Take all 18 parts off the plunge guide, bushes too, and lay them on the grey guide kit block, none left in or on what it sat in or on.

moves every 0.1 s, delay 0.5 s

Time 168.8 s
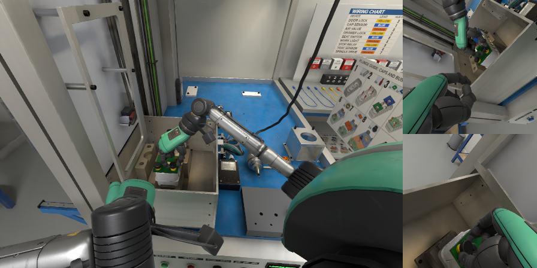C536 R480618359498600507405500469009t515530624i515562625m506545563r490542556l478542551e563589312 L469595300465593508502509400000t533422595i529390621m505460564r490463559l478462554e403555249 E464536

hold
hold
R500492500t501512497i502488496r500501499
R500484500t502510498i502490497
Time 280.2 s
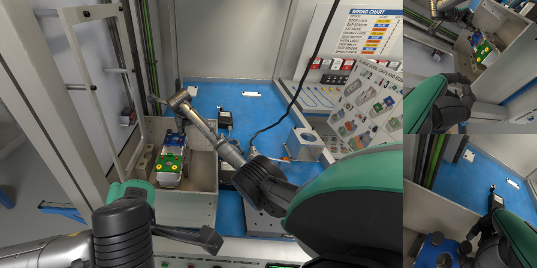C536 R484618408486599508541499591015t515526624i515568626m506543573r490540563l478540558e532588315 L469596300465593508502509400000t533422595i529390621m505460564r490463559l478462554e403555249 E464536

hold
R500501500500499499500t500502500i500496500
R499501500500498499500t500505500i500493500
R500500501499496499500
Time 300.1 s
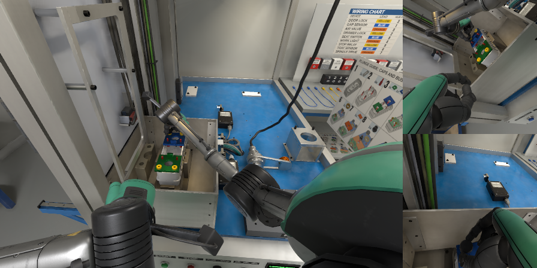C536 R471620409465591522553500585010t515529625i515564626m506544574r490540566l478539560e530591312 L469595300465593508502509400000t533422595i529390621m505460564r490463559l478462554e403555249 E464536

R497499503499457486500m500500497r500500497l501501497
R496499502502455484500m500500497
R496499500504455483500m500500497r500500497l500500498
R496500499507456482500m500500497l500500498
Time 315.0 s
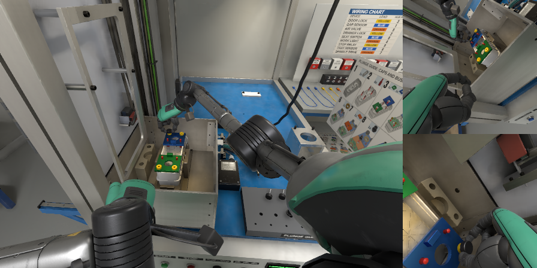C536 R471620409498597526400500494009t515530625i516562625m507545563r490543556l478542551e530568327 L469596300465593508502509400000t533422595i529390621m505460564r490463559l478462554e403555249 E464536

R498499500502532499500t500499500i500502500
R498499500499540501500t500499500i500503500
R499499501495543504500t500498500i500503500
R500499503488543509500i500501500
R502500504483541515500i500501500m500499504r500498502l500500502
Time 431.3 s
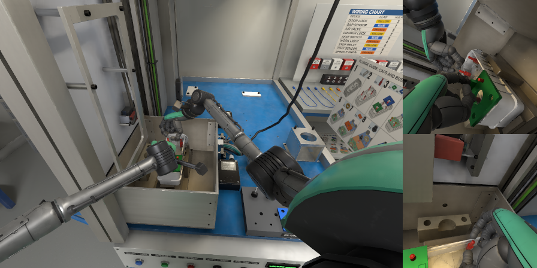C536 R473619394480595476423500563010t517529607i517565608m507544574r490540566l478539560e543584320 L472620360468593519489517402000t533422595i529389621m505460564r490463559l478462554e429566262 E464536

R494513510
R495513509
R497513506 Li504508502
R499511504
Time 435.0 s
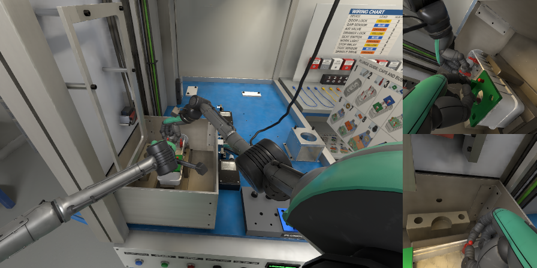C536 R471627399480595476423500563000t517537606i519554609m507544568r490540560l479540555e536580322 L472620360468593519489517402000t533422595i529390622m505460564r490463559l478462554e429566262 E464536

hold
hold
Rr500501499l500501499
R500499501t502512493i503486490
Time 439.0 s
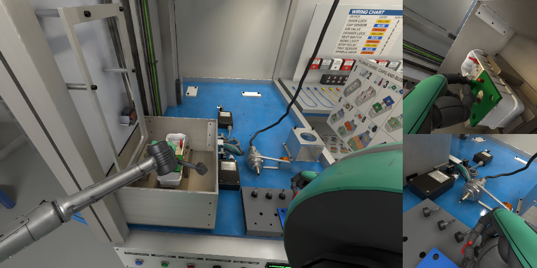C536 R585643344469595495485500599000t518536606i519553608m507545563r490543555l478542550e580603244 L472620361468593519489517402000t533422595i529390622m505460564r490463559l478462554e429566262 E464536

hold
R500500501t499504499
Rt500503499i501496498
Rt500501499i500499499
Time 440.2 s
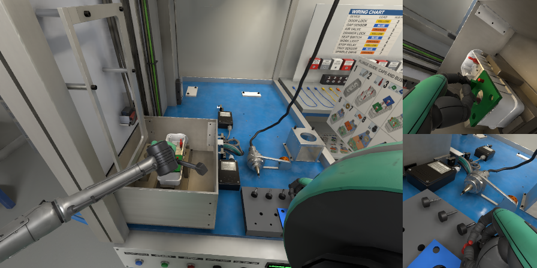C536 R585649344469595495484500599000t518535607i519555608m507545563r490543555l478542550e579604244 L472620360468593519489517402000t533422595i529390621m505460564r490463559l478462554e429566262 E464536

R460468514503484498500m499500505r500499507l501499505
R456469516503483498500m499499504
R455470517503482499500m500499503r500499503l500500503
R455470517503482499500r500500502
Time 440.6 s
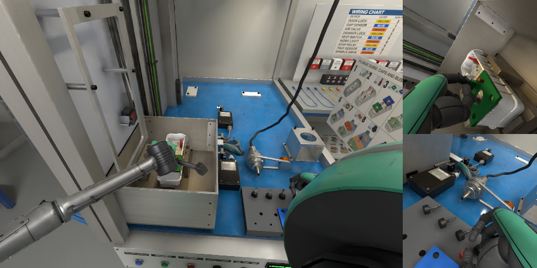C536 R582640345470595495481500598010t518529607i518563608m507544567r490542557l478540552e582602245 L472620360468593519489516402000t533422595i529390621m505460564r490463559l478462554e429566262 E464536

R456470516503482498500m500500501l500500501
R456471516503482498500r500500501
R455473517503482498500
R453478517503483499500
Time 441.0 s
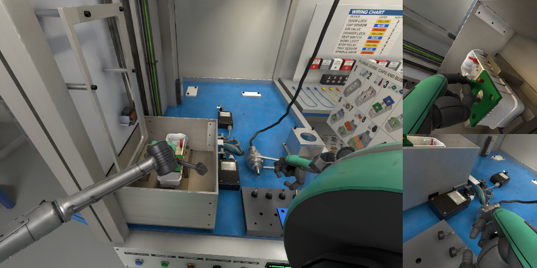C536 R563624352475597492456496590010t518530606i518565608m506543573r490541565l479539558e586601255 L472620360468593519489517402000t533422595i529390621m505460564r490463559l478462554e429566262 E464536

R451484518504483500500e492492543
R449491519504482500500
R449496522504484500500
R450499527501492501500 Li503509502
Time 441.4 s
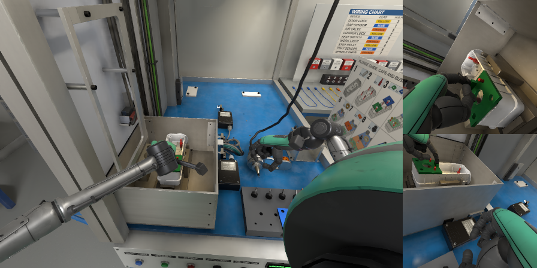C536 R546613358481598491435495576010t518530606i518565608m506543574r490540566l479539559e590598273 L472620360468593519489517402000t533422595i529390621m505460564r490463559l478462554e429566262 E464536

R452501531497499502500
R454504534494504502500
R456507535494506501500
R458514533494506502500 Li503509503
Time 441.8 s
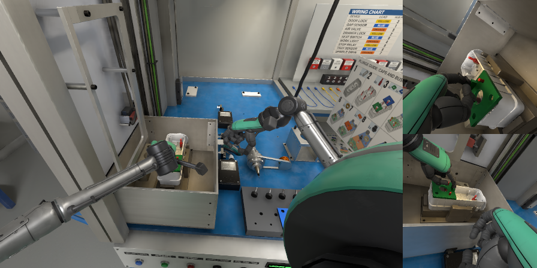C536 R525607366486599491417493556010t518530606i518565608m506543574r490540566l479539559e586593292 L472620360468593519489517402000t533422595i529390621m505460564r490463559l478462554e429566262 E464536

R462521530494506502500
R468524525495505502500
R475522520497504502500
R481518515498503501500 Li503509503
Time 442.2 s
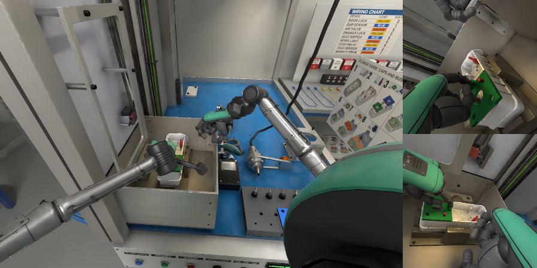C536 R505607379485598484417496555010t518530606i518565608m506543574r490540566l479539559e572588309 L472620360468593519489517402000t533422595i529391621m505460564r490463559l478462554e429566262 E464536

R487513510499502501500
R493508505
R497503502500501500500
hold
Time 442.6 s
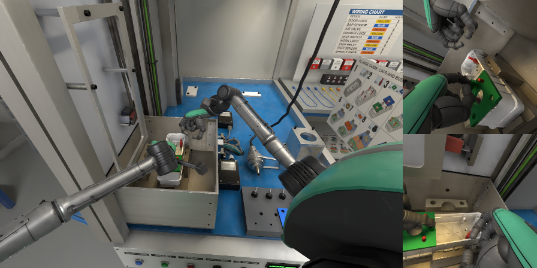C536 R491616390482596477421500561010t518530606i518565608m506543574r490540566l479539559e556586317 L472620360468593519489517402000t533422595i529390621m505460564r490463559l478462554e429566262 E464536

hold
R497506505
R494511509
R493513509501500500500
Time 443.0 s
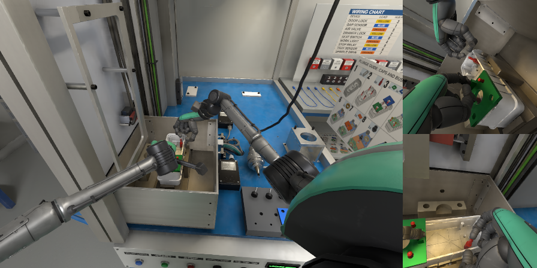C536 R487620394480595476422500563010t518530606i518565608m506543574r490540566l479539559e552586318 L472620360468593519488517402000t533422595i529390621m505460564r490463559l478462554e429566262 E464536

R494512507
R497512504
R499510503 Li503508503
R499506502
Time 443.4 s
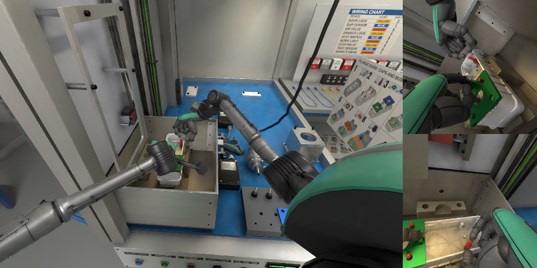C536 R485621395480595476423500563010t518530606i518565608m506543574r490540566l479539559e550585319 L472620360468593519489516402000t533422595i529390621m505460564r490463559l478462554e429566262 E464536

hold
R500501501
hold
Rt500503500i500497500
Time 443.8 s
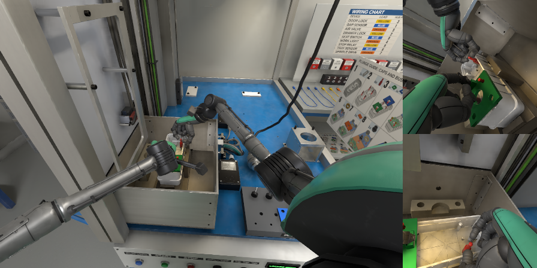C536 R484626397481595476422500563010t518530606i518565608m506543574r490540566l479539559e547585319 L472620360468593519489517402000t533422595i529390621m505460564r490463559l478462554e429566262 E464536

R500501501t499505500i500495500
Ri500495500
Rt500503500i501495500
Ri501494500 Li504508502
Ri501494500
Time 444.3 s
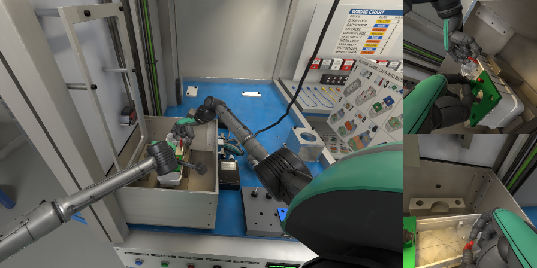C536 R483627397481595477423500563009t518530606i518564608m506543574r490540566l479539559e547585319 L472620360468593519488517402000t533422595i529390622m505460564r490463559l478462554e429566262 E464536

Rt500502500i500494499
Rt500503500i500495499
Rt500501499i500497498
Rt501507495i502492494m500500498r500500497l500500498
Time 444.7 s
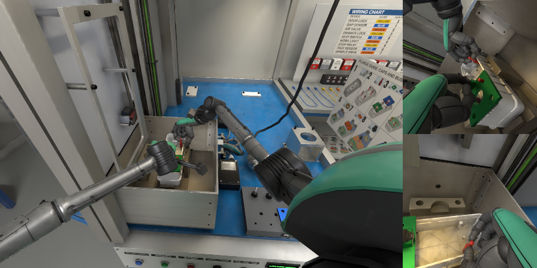C536 R483627397481595477423500563001t517535606i519558608m506543574r490540566l479539559e547585319 L472620360468593519488517402000t533422595i529390622m505460564r490463559l478462554e429566262 E464536

Rt502512492i503487491m500500497l501500497
Rt502513492i503486490m500500497r500500497
Rt502514492i503485490m500500497r500500497l501501497
R500498501m500500497r500500497
R500496501m500500497r500500497l500501498
R500494501m500500497r500500497l500500498
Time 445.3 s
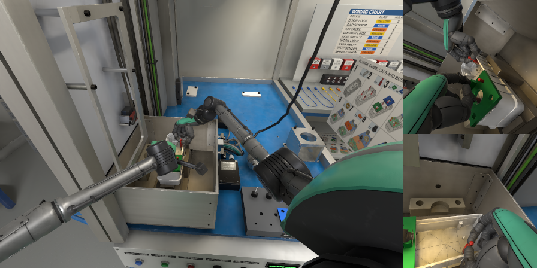C536 R483628397481595477423500563000t518536606i519554608m506543573r490540565l478539558e547585319 L472620360468593519488517402000t533422595i529390621m505460564r490463559l478462554e429566262 E464536

R500493501
R501491501m500500497r500501497l500501498
R501496500
Li503508503
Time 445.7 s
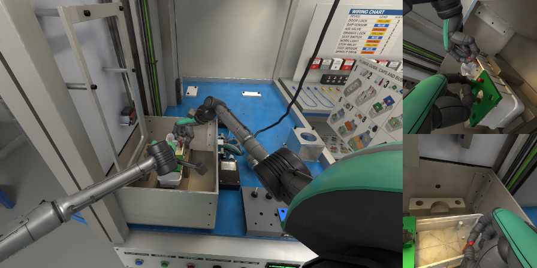C536 R483627397481595477423500563000t517536606i519554609m506543568r490540560l479540554e547585319 L472620360468593519488517402000t533422595i529390621m505460564r490463559l478462554e429566262 E464536

R501500501m500501498r499501499l500501499
hold
hold
Rm500501499r500502499
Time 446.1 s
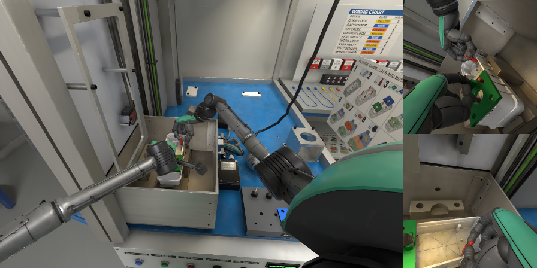C536 R483624398480595477423499563000t518537606i519554609m506543565r490541557l479541552e547584320 L472620360468593519489517402000t533422595i529390621m505460564r490463559l478462554e429566262 E464536

hold
R500497501t502511494i503487491
R501489500t501509495i502489493
R504482498t501507496i502491494
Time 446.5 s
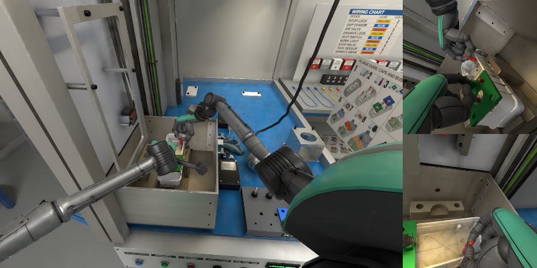C536 R483624398480595477423499563000t518536606i519554609m506544563r490542556l478542551e547584320 L472620360468593519489517402000t533422595i529390621m505460564r490463559l478462554e429566262 E464536

R510480493501499500500t500506497i501492495
R518477486503497500500t500505497i500493495 Li503508502
R527474479504496499500t501505498
R533473474505495499500t501505498i501494496
R537475470505495499500t501504498
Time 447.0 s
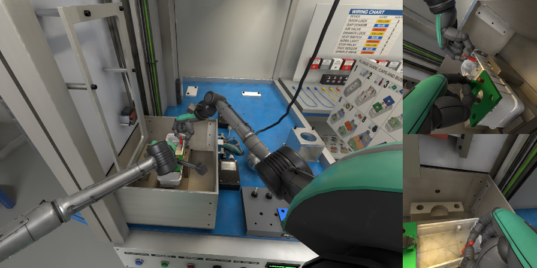C536 R484621397481595477423500563000t518536606i520553609m506545562r490543556l478542551e549584320 L472620360468593519489517402000t533422595i529390622m505460564r490463559l478462554e429566262 E464536

R540482467505495499500e541506475 L500502500
R542490466505495499500i501495497e540507470 L500494501
R543495466505495500500e538507465 L501485501
R545499466504497500500e533508462 L501478500
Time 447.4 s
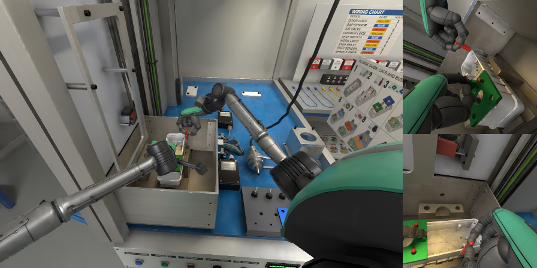C536 R493610390482597482420497560000t517536606i519553608m506545562r490543556l478542551e563587315 L472620360468593519488517402000t533422595i529390621m505460564r490463559l478462554e429566262 E464536

R547500467501501499500t501504499e527509459 L501475493i498496499
R548501469498507500500 L500479481497498500500i497493498
R549505473496512500500 L500483469496496500500
R549511475495513500500 L501484459494495500500
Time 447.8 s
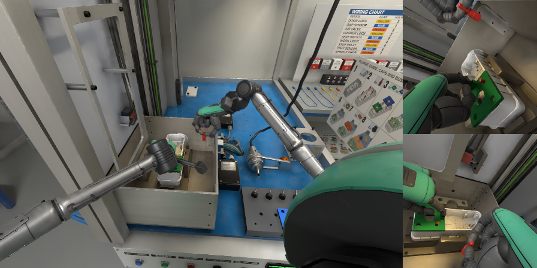C537 R512603373484598491416492553000t517536606i519553608m506545562r490543556l478542551e581590300 L472617360468593517488514402000t533422595i532397623m505460564r490463559l478462554e429564262 E464536

R548517475495513501500 L502485453493495500500
R547523476496514501500 L502485450493495501500i500499500e483495492
R545527477496514501500 L501486449495495501500e483495491
R544528477496513501500 L499487448498495500500e481498488
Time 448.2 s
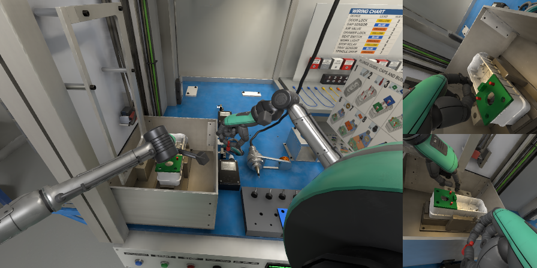C536 R530603361483598493420491559000t518535606i519553608m506545562r490543556l478542551e589595281 L472609355467593514490512401000t533422595i529392622m505460564r490463559l478462554e424561262 E464536

R544529478496513501500 L497489448500496500500
R544530478497513501500 L495490449502497501500
R544529477497513501500 L495492454503498501500
R544529477497513502500 L496494461503499500500
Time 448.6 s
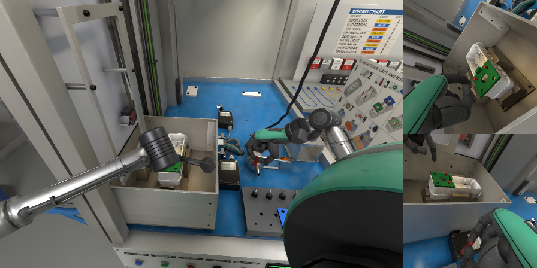C536 R550611350480598491433493574000t518535606i519553608m506545562r490543556l478542551e589599260 L472602334466594505497504400000t533422595i529390621m505460564r490463559l478462554e416560257 E464536

R542528478497513501500 L497495470502499500500
R539526479497512501500 L498497479
R534524482497510501500 L499498487500499501500
R527521487497509501500
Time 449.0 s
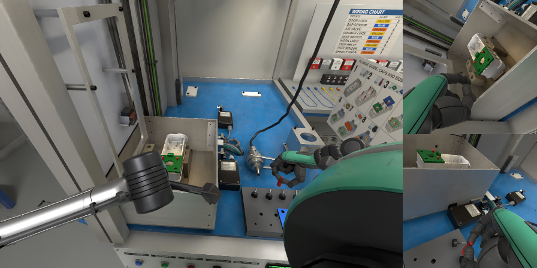C536 R568623340475597491450495586000t518535606i519553608m506545562r490543556l478542551e585600243 L470598312466594506502507400000t533422595i529390622m505460564r490463559l478462554e407561251 E464536

R518519491498507500500
R510518494
R505517497
R502517499
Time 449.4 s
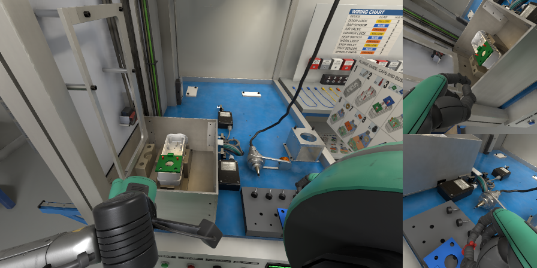C536 R586635330471595492467498594000t518535606i519553608m506545562r490543556l478542551e581600235 L469596301466594509502510401000t533422595i529390622m505460564r490463559l478462554e404562248 E464536

R500517500
R500516500
R500511500
hold
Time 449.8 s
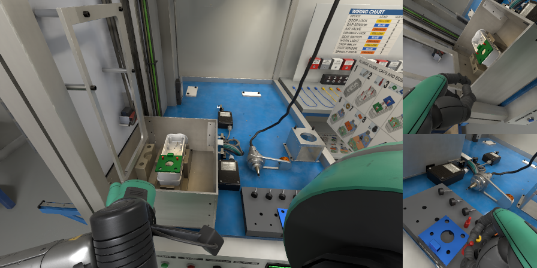C536 R593643326470595492474500597000t518535606i519553608m506545562r490543556l478542551e579600233 L469596300465593508503510401000t533422595i529390622m505460564r490463559l478462554e404562248 E464536

hold
Rt500503499i501497498
R500500500t500501500i500499500
R500499500t500499500i500501500 L500500500
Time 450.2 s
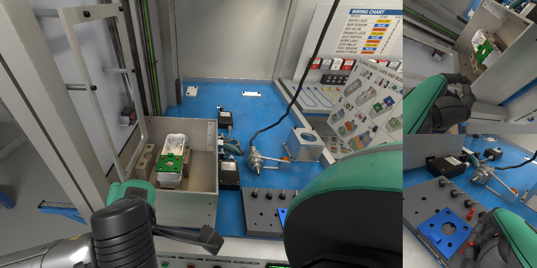C536 R593650326470595492474500597000t518535606i519553608m506545562r490543556l478542551e578601234 L469596300465593508503510401000t533422595i529390622m505460564r490463559l478462554e404562248 E464536

R500497500t500498500
R500490500t500498500i500502500
R499481501t500497500i499502499
R492471504501498500500t500494501i499507499m500499502r500499501l500499501
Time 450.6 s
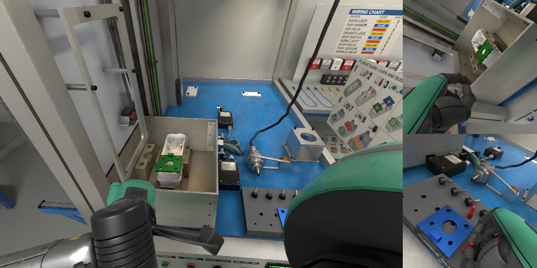C536 R593651326470595492474500597000t518535606i519553608m506545562r490543556l478542551e578601234 L469596300465593508503510401000t533422595i529390622m505460564r490463559l478462554e404562248 E464536

R482466509501495500500t499490501i498513500m500499506r500500503l500500503
R471468516502491499500t499487502i498517500r500499504l500499503e506502511
R461472521502488499500t498485505i498518501m500500506r500497505l501498506 Le499497501
R456474523502487499500t497485512i498517510m500500506r500498506
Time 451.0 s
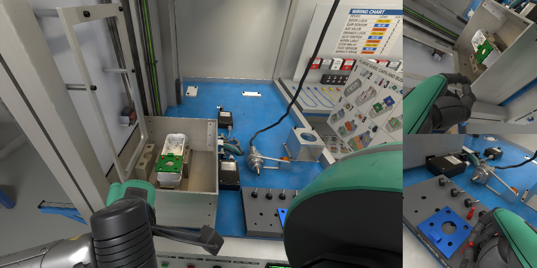C536 R593648326470595492474500597002t518533606i519555608m506545562r490543556l478542551e579600233 L469596300465593508503510401000t533422595i529390622m505460564r490463559l478462554e404562248 E464536

R456474523503487498500t498485515i498517518r500500504l500500503
R457474522503487498500t500482511i499514514m500500503r500500502l500500502
R457474522503487499500t502482504i500515505r500500502
R457474522503486499500t501488500i501510500
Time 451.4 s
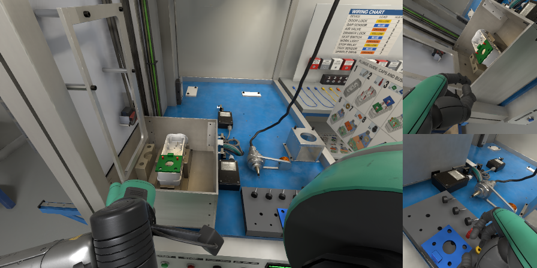C536 R584634332472596492465498594022t517520608i517571608m506544568r490542559l478541554e582600237 L469596300465593508503510401000t533422595i529390622m505460564r490463559l478462554e404561248 E464536

R456475523503486499500t499495500
R456475523503487499500
R456476523504487499500i500501500
R455479524504487499500
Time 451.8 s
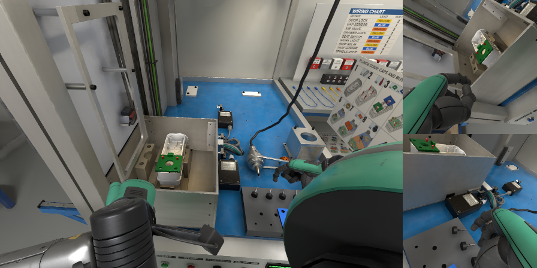C536 R565623342477597490447496584055t515499624i514593625m506544574r490541564l478540559e586601250 L469595300465593508503510401000t533422595i529390622m505460564r490463559l478462554e404561248 E464536

R454482524504487500500
R452487523504487500500
R450491522504487500500
R448492517504486499500e482490541
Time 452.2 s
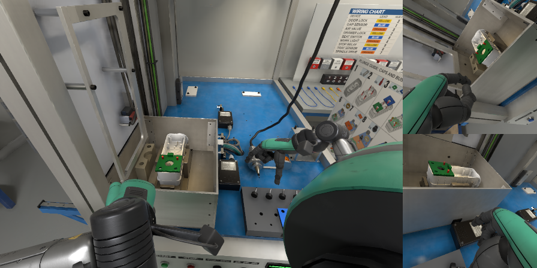C536 R544611353482598490428494569067t515491624i515602625m506544574r490541566l478539559e589598269 L469596300465593508503510401000t533422595i529390622m505460564r490463559l478462554e404561248 E464536

R446493510504485498500e477491538
R444497504504484497500e473492534
R444502500504484497500e469495529
R447510498505485497500e467500522
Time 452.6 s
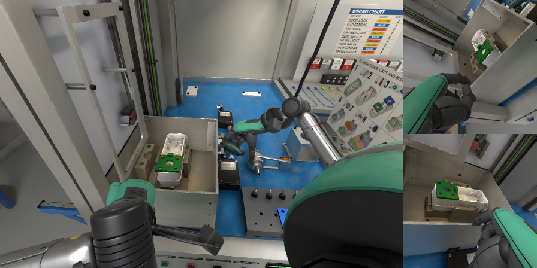C536 R526606363486599491417493555067t515491624i515602625m506544574r490541566l478539559e587593290 L469596300465593508503510401000t533422595i529390622m505460564r490463559l478462554e404561248 E464536

R450516497505485497500
R458518498504487498500
R466516498503490499500
R475513498503492499500
